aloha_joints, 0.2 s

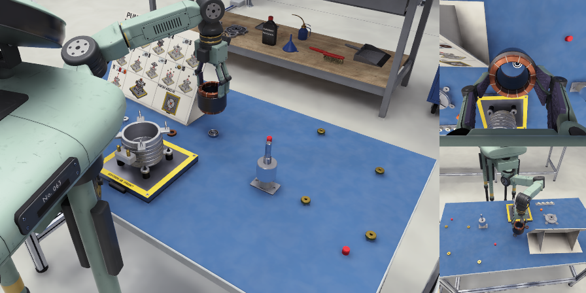R joints -29 111 79 81 71 103 -36, 759 -139 167, 0 0 -100, -34 -94 0, 78. Torso joints 618. Base. Camera -305 -509 796, 76 25 -61, 31 -95 0
[-0.507, 1.935, 1.384, 1.412, 1.234, 1.795, -0.634, 0.65, 0.618, 0.000, 0.000, 0.000]

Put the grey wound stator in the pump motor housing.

[-0.607, 1.974, 1.313, 1.493, 1.176, 1.835, -0.650, 0.55, 0.618, 0.000, 0.000, 0.000]
